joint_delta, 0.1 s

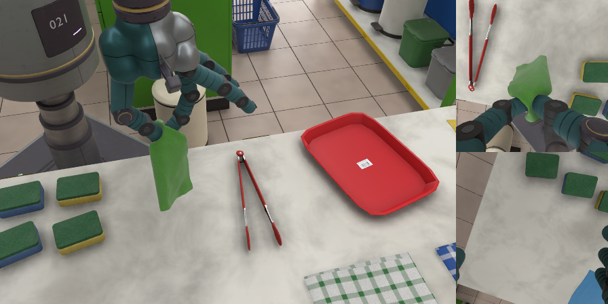R joints 43 26 3 97 -23 46 -96, 523 -663 276, 0 0 -100, 34 94 0, 202, tips 0 -119 232, 37 116 235, 0 116 235, -37 116 235. L joints -37 63 -9 78 -11 51 97, 685 -225 248, 0 0 -100, -54 -84 0, 0, tips 0 14 233, 37 -164 206, 0 -14 235, -37 -163 206. Torso joints 236. Camera 1102 -658 797, -37 58 -72, 85 53 0

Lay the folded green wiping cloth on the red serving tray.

Rt500500500i500500500m500500500r500500500 L530501500459500533466501t500473486i500500500m500541478r500500500
